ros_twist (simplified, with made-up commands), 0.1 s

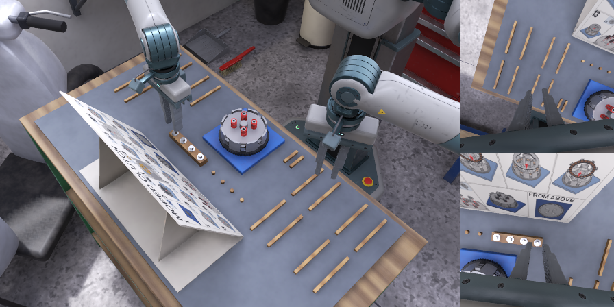R 616 -106 76, 0 -1 -100, -1 -100 1, 26. L 487 288 160, 0 0 -100, 50 -87 0, 24. Camera 976 531 909, -39 -45 -81, -75 66 -1

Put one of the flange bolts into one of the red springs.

right_twist: {linear: {x: -0.001, y: -0.001, z: -0.066}, angular: {x: -0.01, y: 0.02, z: 0.07}}
right_gripper: {position: 0.026}
left_twist: {linear: {x: 0.000, y: 0.000, z: 0.000}, angular: {x: 0.00, y: 0.00, z: 0.00}}
left_gripper: {position: 0.024}
